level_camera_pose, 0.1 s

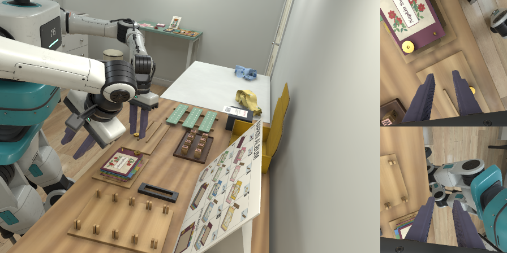R -222 406 582, -46 82 33, -73 -57 38, 34. L -115 548 925, 0 100 0, -84 1 54, 33. Base. Camera 620, 7 47 88, 99 -14 0
R445601396454582533427443538034 L471637481500600500416501554033 B500500500

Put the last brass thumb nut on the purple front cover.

R445601395 L470637486500600500401500514033
